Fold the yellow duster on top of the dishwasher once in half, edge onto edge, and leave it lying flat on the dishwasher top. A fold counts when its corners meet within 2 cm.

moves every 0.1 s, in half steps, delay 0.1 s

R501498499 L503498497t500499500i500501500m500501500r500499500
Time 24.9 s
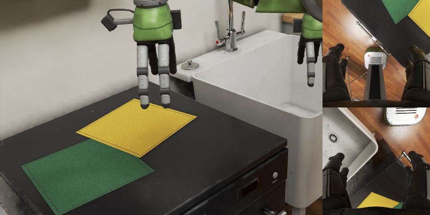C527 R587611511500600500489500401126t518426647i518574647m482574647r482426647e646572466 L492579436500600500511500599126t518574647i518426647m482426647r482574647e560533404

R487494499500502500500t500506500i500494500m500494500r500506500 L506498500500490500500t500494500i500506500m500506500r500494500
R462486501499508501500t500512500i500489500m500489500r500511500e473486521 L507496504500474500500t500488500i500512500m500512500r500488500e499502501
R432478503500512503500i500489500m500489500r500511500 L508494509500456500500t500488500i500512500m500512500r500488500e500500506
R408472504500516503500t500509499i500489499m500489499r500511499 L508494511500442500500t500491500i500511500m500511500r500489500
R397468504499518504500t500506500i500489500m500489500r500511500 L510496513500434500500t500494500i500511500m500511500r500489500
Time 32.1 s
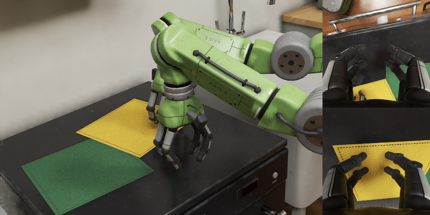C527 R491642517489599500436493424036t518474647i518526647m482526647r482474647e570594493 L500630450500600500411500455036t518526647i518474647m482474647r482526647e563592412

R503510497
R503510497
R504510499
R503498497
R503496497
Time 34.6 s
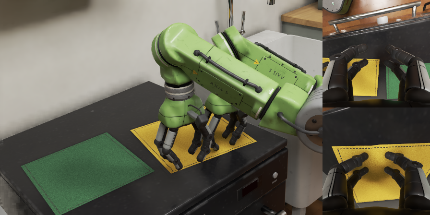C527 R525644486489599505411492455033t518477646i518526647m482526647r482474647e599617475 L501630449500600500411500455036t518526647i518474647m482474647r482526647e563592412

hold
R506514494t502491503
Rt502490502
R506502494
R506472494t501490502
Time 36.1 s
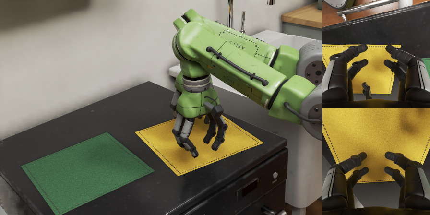C527 R508638508497600501409498458036t519474647i518526647m482526647r482474647e583598486 L511635468500600500410500457036t518526647i518474647m482474647r482526647e569592420

R453510561499500499500 L531528545501502501500
R463508548 L527524535
R476504532500500500500 L518516524
R490500513
L504498499
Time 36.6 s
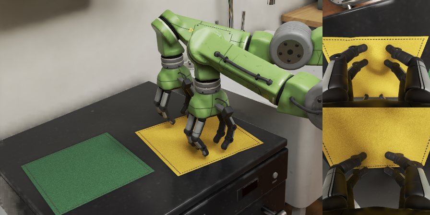C527 R498641522501600499409501458036t519474647i518526647m482526647r482474647e570588495 L517642479500600500410500457036t518526647i518474647m482474647r482526647e573591426

hold
hold
R504498499501498501500 L509498494500498500500
R504498496 L513498493
R506500494501496501500 L516498493500498500500
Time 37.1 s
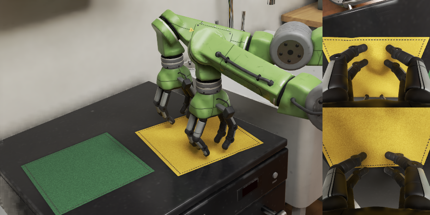C527 R498641522500600500410500457036t519474647i518526647m482526647r482474647e570588495 L518642479500600500410500457036t518526647i518474647m482474647r482526647e573592426

R507500493 L516498490500496500500
R506500494500498500500 L510498493
hold
R503498497
hold
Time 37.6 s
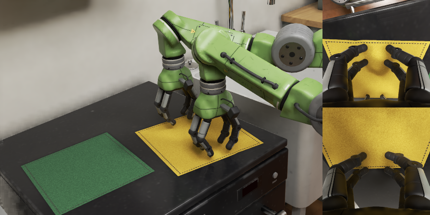C527 R498642521500600500411500455036t519474647i518526647m482526647r482474647e571589495 L520642478500600500411500455036t518526647i518474647m482474647r482526647e575595425

hold
hold
R503500497 L504500496
R504508496500498500500 L504508496
R504510496 L503512497
R504508499 L503510497
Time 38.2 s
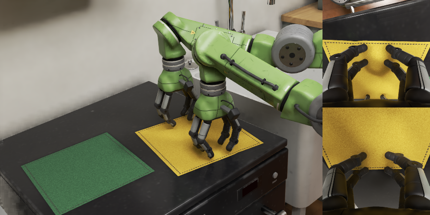C527 R498643520500600500411500454036t519474647i518526647m482526647r482474647e571590494 L520643478500600500411500455036t518526647i518474647m482474647r482526647e575595425

R504506499 L503506497500498500500
R503506497 L503506497
R503504497 L503506497
hold
Ri500501500
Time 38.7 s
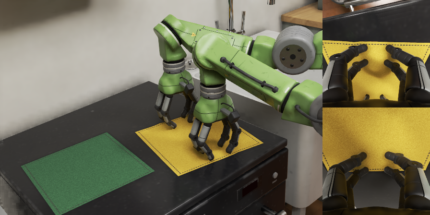C527 R498644521499600500411500455036t519474647i518525647m482526647r482474647e571591494 L520644478500600500411500454036t518526647i518474646m482474647r482526647e575595425

Rm500501500
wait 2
Rt500505500i500496500m500495500r500505500 Lt500495500i500505500m500505500r500495500
R503504497
R503506497t500505500i500496500r500505500 L503508494t500495500
Rt500505500i500496500m500495500r500505500 Lt500495500i500504500m500505500r500496500
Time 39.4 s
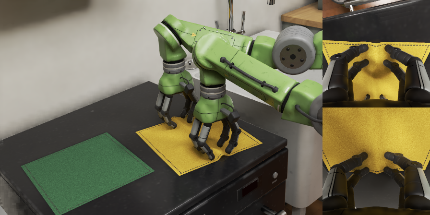C527 R498644521499600500411500455030t519477647i518523646m482523647r482477646e571591494 L520645478500600500411500454030t518523647i518477646m482477646r482523646e575595425

Rt500505500i500496500m500495500r500505500 L504508496t500495500i500504500m500504500r500496500
R503508497i500496500 L503510497t500495500i500504500m500504500r500496500
Rt500504500i500496500m500495500r500504500 Lt500496500i500504500m500504500r500496500
Rt500504500i500496500m500496500r500504500 Lt500496500i500504500m500504500r500496500
Rt500504500m500496500r500504500 Lt500496501m500504501r500496501
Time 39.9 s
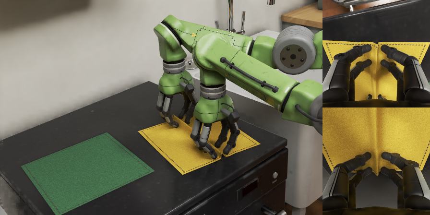C527 R498644520499600501411500454018t519484646i518518646m482517646r482483646e571591494 L520645478500600500411500454017t518516646i518483646m482483646r482517646e575595425

Rt500504501i500496501m500496501r500504501 Lt500496501i500503501m500504501r500496501
Rt500503501m500496501r500504501 Lt500496501i500503501m500504501r500496501
Rt500504501i500496501m500496501r500504501 Lt500495500i500504500m500505500r500495500
Rt500505500i500495500m500495500r500505500 Lt500495500i500505500m500505500r500495500
Rt500505500i500495500m500494500r500506500 Lt500495500i500505500m500505500r500495500
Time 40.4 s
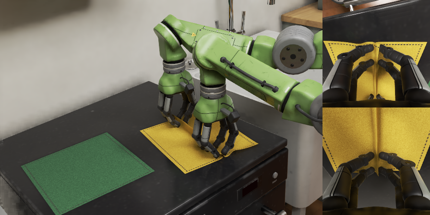C527 R498644520499600501411500454007t519490647i518513647m482510647r482489647e571591494 L520644478499600500411500454005t518509647i518488646m482489647r482511647e575595425

Rt500505500i500495500m500494500r500506500 Lt500496500m500504500r500495500
Rt500504500i500495500m500494500r500505500 Lt500495500i500505500m500505500r500495500
Rt500506500i500494500m500498499r500501499 Lt500499500m500506500r500494500
Rt500502499i500493499 Li500501499m500504499r500498499
R504510499t500508496i500490495m500488495r500512495 Lt500487494i500517492m500518491r500482491
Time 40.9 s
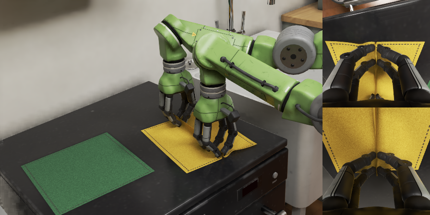C527 R498644520499600501411500454000t519494648i518509648m482507648r482492648e571591494 L520644478499600500411500454000t518505648i518490648m482492648r482508648e575595425

R501510499t500519490i500474486m500473486r500527486 L503512494t500476486i500531481m500532480r500468480
Rt500528482i500462474m500461474r500539474 L503510494t500469480i500541471m500541469r500458469
R504508499500500500500t500531480i500459470m500458469r500543469 Lt500470480m500541470
L504508496r500459470
Ri500459471
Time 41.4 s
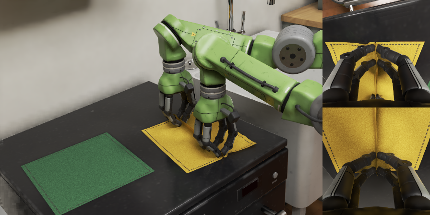C527 R498644521499600500411499455000t519494647i518508647m482506647r482493647e571591495 L520644478500600500411500454000t518504647i518491647m482493647r482507647e575595425

hold
hold
R503506497 L503508494499500499500
Rt499530480 Li500540472
Rr500542469
Ri500460472 Lt500472481
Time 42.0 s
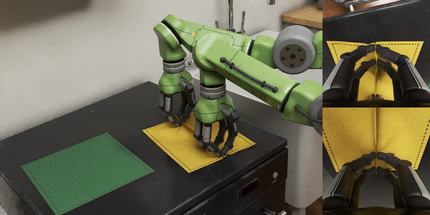C527 R498644520499600500411499455000t519494647i518508646m482506647r482493647e571591495 L520644478500600501411500455000t518503646i518491646m482493647r482507647e575595425

hold
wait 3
Lm500540471
hold
R503502497 L503502494
R503488497 L501486496
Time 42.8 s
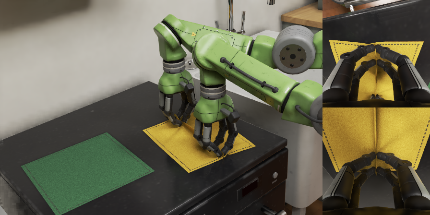C527 R498644520499600500411500455000t519494647i518508646m482506647r482493647e571591495 L520644478500600501411500455000t518503646i518491646m482493647r482507647e575596425

R501466499499500499500 L501464496
R501436499 L501438496497500500500
R501420496499500501500 L500420494499502501500
R499418493499502504500 L494416491499502504500
R490422490497502506500 L486424486496502507500
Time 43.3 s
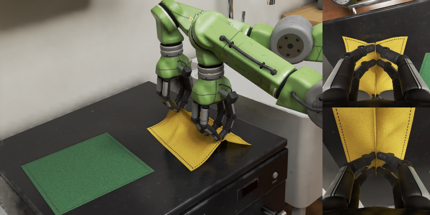C527 R498631520499600499411499455000t519494647i518508646m482506647r482493647e570584495 L519631478499600500411499455000t518503646i518491646m482493647r482508647e574590426

R479430484494504511500 L472432480491504511500
R470446481491508517500 L462446473490508516500
R463462477489510523500 L451462467489508523500
R461474474489510525500 L446476466489510525500
R459486473490510527500 L442486464489510525500
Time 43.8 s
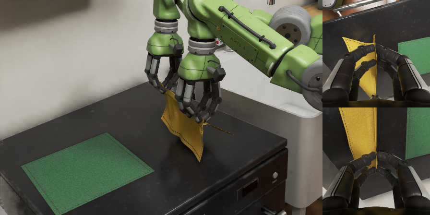C527 R489616516484598492410482461000t519494647i518508646m482506647r482493647e569578496 L508616472484598492410482461000t519503646i518491646m482493647r482508647e571581427

R461494472489510525500 L445494464489510525500
R468498476490508521500 L456498470493508521500
R479498484496504516500 L472498480496506516500
R492498491497502508500 L489500489497502508500
hold
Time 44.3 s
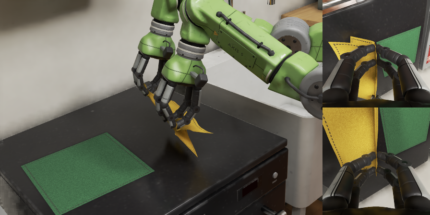C527 R479615511466593488412464469000t519494647i518508646m482506647r482493647e569585495 L494615465466593487412463470000t518503646i518492646m482493647r482508647e570584425

hold
R504500499501500501500
hold
L503498497
hold
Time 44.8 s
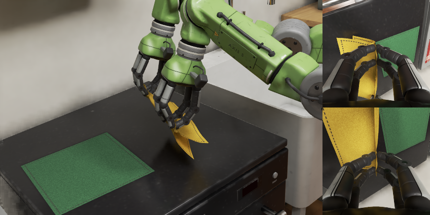C527 R479615511465593487412463470000t519494647i518508646m482506647r482493647e569586495 L495615465465593487412463470000t518504647i518492646m482493647r482508647e570584425

hold
hold
hold
hold
hold
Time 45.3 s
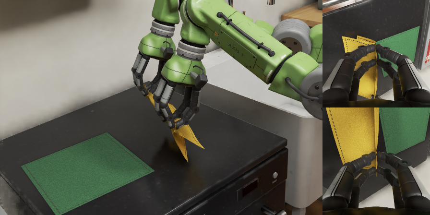C527 R479615511465593487412463470000t519494647i518508646m482506647r482493647e569586495 L495615466465593487412463470000t519504646i518492646m482493647r482508647e570584425

hold
hold
hold
hold
hold
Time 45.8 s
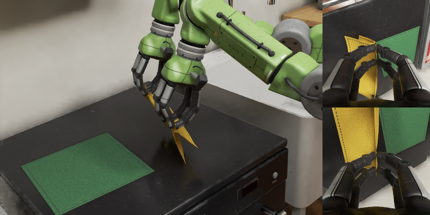C527 R479615511465593487412463470000t519494647i518508646m482506647r482493647e569586495 L494615465465593487412463470000t519504647i518492646m482493647r482508647e570584425

hold
hold
hold
hold
hold
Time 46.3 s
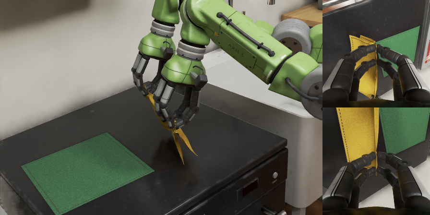C527 R479615511465593487412463470000t519494647i518508646m482506647r482493647e569586495 L495615465465593487412463470000t519504647i518492646m482493647r482508647e570584425

hold
hold
hold
hold
hold
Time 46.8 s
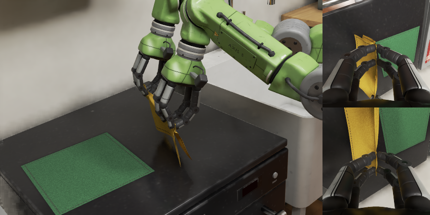C527 R479615511465593487412463470000t519494647i518508646m482506647r482493647e569586495 L495615465465593487412463470000t519504647i518492646m482493647r482508647e570584425

hold
hold
hold
hold
hold
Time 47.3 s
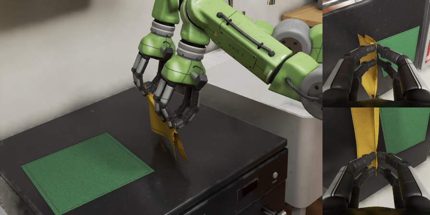C527 R479615511465593487412463470000t519494647i518508646m482506647r482493647e569586495 L495615465465593487412463470000t519504647i518492646m482493647r482508647e570584425

hold
hold
hold
hold
R503496497
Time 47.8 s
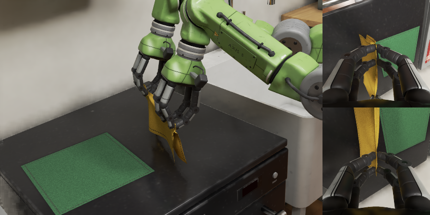C527 R479615511465593487412463470000t519494647i518508646m482506647r482493647e569586495 L494615465465593487412463470000t519504647i518492646m482493647r482508647e570584425

hold
hold
hold
hold
R503498497
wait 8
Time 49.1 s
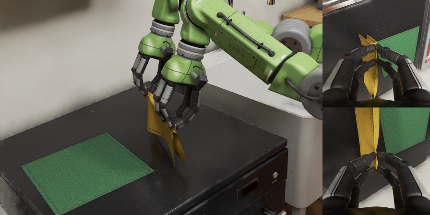C527 R479615510465593487412463470000t518494647i518508646m482506647r482493647e569586495 L495615465465593487412463470000t519504646i518492646m482493647r482508647e570584425

hold
hold
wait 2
R507498499 L508498497
R531496509499500507500 L532498507499500507500
R561500519496500513500 L564500519497500514500
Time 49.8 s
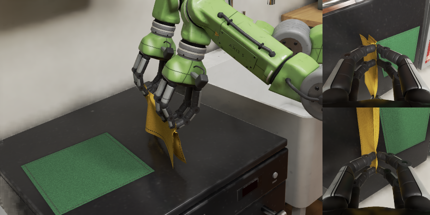C527 R480615511464593487413462470000t518494647i518508646m482506647r482493647e569586495 L495615466465593487412462470000t519504647i518492646m482493647r482508647e571585425

R586516530494500517500 L589516527496500518500
R599534534493500518500 L600534533493500518500i500539473
R597554533493500516500 L597556533493500516500
R585568529494500508500 L585570529496500510500
R566576521 L566576521
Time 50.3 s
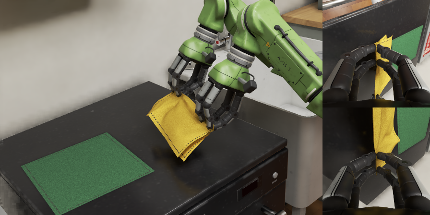C527 R503623519450585483420447472000t518494647i518508646m482506647r482493647e589609497 L519624474450585484419448472000t519504647i518492646m482493647r482508647e588604428

R552574516500498500500 L551572514499498501500
R540564511 L540562511
R531550509 L531548509
R523532506 L521532504
R514518503 L516518501
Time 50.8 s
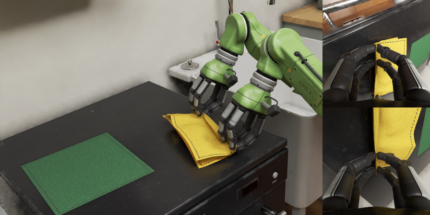C527 R515641523450585482420447472000t518494647i518508646m482506647r482493647e603622495 L530641478450585483420447472000t519504647i518492646m482493647r482508647e598615426

R507508501 L508508500
hold
hold
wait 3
L501498499
R500498497 L499498499
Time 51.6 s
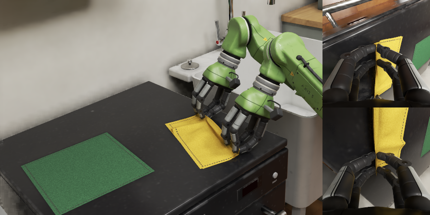C527 R516642523450585482420447472000t518494647i518508646m482506647r482493647e604624495 L532643478450585483420447472000t519504647i518492646m482493647r482508647e599616426

hold
L501498499
hold
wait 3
R503496500500502500500t500526484i500465477m500464475r500536475 L503496497t499476484i500534478m500535476r500464475
R504492499t500508493i500485491m500485490r500516490 L504492496t500493493i500514491m500515490r500484489
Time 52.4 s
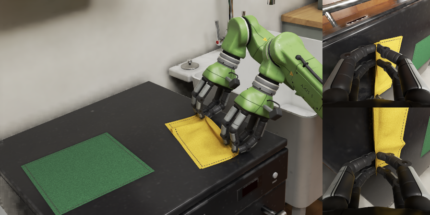C527 R516642523450585482420447472000t518494647i518508646m482506647r482493647e604624495 L531643478450585483420447472000t519504647i518492646m482493647r482508647e599616426

R508492500501500496500t500489498i500508499m500509498r500492498 L508492500501502496500t500513499i500492500m500491499r500508498
R513492501504500490500t500484499i500516500m500516499r500484499 L513492501504500487500t500518500i500484501m500484500r500515500
R518492504510500476500t500482501i500519502m500519500r500481501 L518492504509500475500t500519501i500480502m500481501r500518501
R524494507514500463500t500489501i500513502m500514501r500486501e467450501 L523492506513500465500t500510501i500487502m500487502r500513502e484482504
R520498506517500455500t500497501i500505501m500505501r500495501 L521500504516500456500i500495500m500495500r500505500
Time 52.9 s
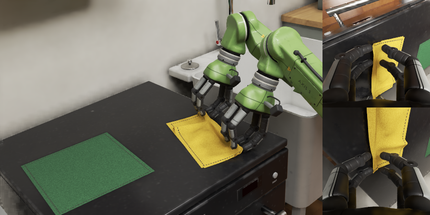C527 R519641524458590486415456471023t519480646i518519646m482519646r482481646e602621495 L534641479459590486415456471024t519521646i518481646m482481646r482519646e597614427

R517506503517500452500t500501500 L518506504519500451500t500499500
R511510500516500456500i500499500r500501500 L511510500517500455500i500501500m500501500r500499500
R504510499514500463500m500499500r500501500 L504510499514500463500
R503504497509500477500 L503506497507500479500
R504496499 L503498497
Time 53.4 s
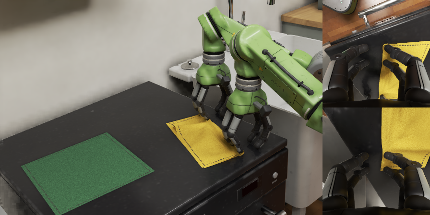C527 R523644526497600499405496468031t519477647i518523647m482524647r482476647e591606494 L539644481497600499405497468031t519524646i518477646m482477646r482524647e587608425

R506478500500500503500 L506478497500500503500
R504458501497500508500e507476504 L506456497499500510500e500496503
R500434511496500516500 L506434497496500516500
R494418525494500520500 L506420497493500518500
R487418544491500523500 L504418496491500523500
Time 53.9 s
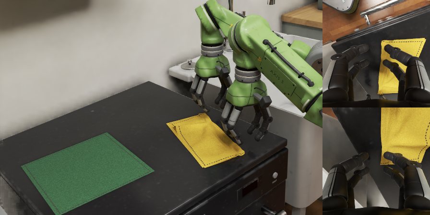C527 R523636527494600498406493468030t519477646i518523647m482524647r482477647e591600495 L539636481493600498406493468030t519524646i518477646m482477647r482523647e587603426

R483428554490500524500 L504428499490500524500
R486450551493500518500 L503448500493500518500
R490470535496500513500 L503468500494500511500
R496484516 L501484496
hold
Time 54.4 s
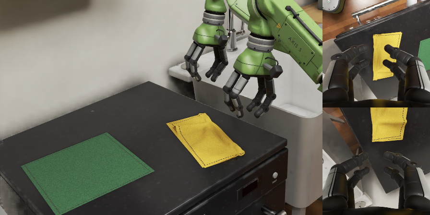C527 R519620540476597491408475469030t519477646i518523647m482524647r482477647e590594505 L539620481476597492408475469030t519524646i518477646m482477647r482523647e593593428

hold
hold
R497500483503500497500 L502496476
R489502466503502494500 L499492448
R479508439504502490500 L496490419
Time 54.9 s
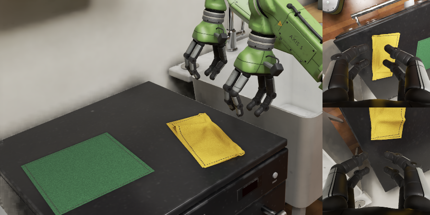C527 R518619539476597492408475469030t519477646i518523647m482524647r482477647e590594505 L539619479476597491409474469030t519524646i518477646m482477647r482523647e593592427

R472514421507502484500 L492488401
R468524411507504482500 L491490394
R468532411507504482500 L492490398
R471542419506504483500 L493490417
R475544429506502486500 L496492439
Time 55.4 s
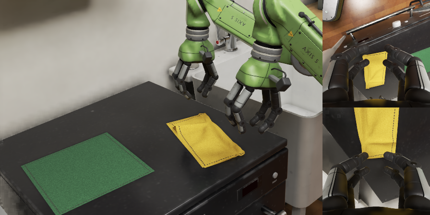C527 R510625519491600497405491471030t519477646i518523647m482524647r482477647e582593494 L536616454476597493408474469030t519524646i518477646m482477647r482523647e597593408

R480546446504502490500 L500496466e509484477
R489546463503502494500 Le504486490
R497540483
R501532496
R501524501
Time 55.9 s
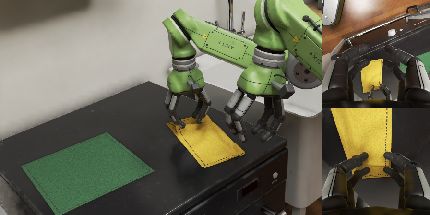C527 R505638507500600501404501472030t519477646i518523647m482524647r482477647e577598487 L535616446476597492408474469030t519524646i518477646m482477647r482523647e599590403

R501520504
R500514503
R501512501
hold
hold
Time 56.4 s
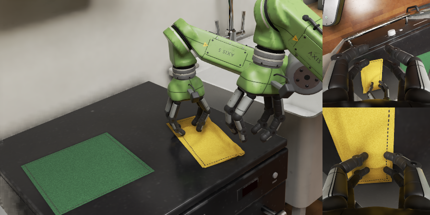C527 R505644508500600501404500472030t519477646i518523647m482524647r482477647e577601487 L535615446476597491408474469030t519524646i518477646m482477647r482523647e599590403

Re501470499
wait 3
R501482499499500499500m500499500
R501462499
R501438499
R503420500
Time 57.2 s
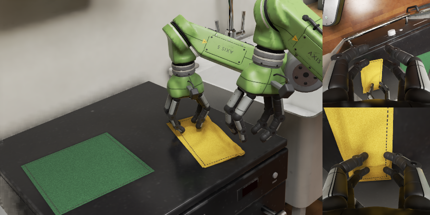C527 R505641508500600500404500472030t519477646i518523647m482523647r482477647e576599488 L535615446476597491408474469030t519524646i518477646m482477647r482523647e599590403

R506414511
R510416524
R513432535
R511452540
R508476525
